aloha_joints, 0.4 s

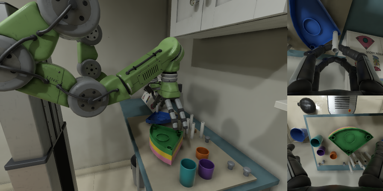R joints -15 -51 96 73 105 165 30, 371 -117 227, 0 0 -100, 0 100 0, 126, tips 18 -101 127, 18 102 129, -18 102 129, -18 -102 129. L joints 20 -5 32 91 139 125 37, 518 338 137, 30 5 -95, -17 99 0, 9, tips 18 13 145, 18 -13 145, -18 -6 142, -18 3 142. Torso joints 838. Base. Camera 147 -586 478, 25 92 -29, 96 -26 0
[0.341, -0.079, 0.560, 1.581, 2.431, 2.184, 0.649, 0.08, 0.018, 0.013, 0.145, 0.018, -0.013, 0.145, -0.018, -0.006, 0.142, -0.018, 0.003, 0.142, -0.270, -0.890, 1.680, 1.275, 1.828, 2.880, 0.527, 1.00, 0.018, -0.101, 0.127, 0.018, 0.102, 0.129, -0.018, 0.102, 0.129, -0.018, -0.102, 0.129, 0.838, 0.000, 0.000, 0.000]

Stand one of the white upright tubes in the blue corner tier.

[0.342, -0.077, 0.537, 1.578, 2.454, 2.145, 0.671, 0.00, 0.018, -0.018, 0.127, 0.018, 0.031, 0.113, -0.018, 0.029, 0.117, -0.018, -0.030, 0.117, -0.270, -0.890, 1.680, 1.275, 1.828, 2.880, 0.527, 1.00, 0.018, -0.101, 0.127, 0.018, 0.102, 0.129, -0.018, 0.102, 0.129, -0.018, -0.102, 0.129, 0.838, 0.000, 0.000, 0.000]
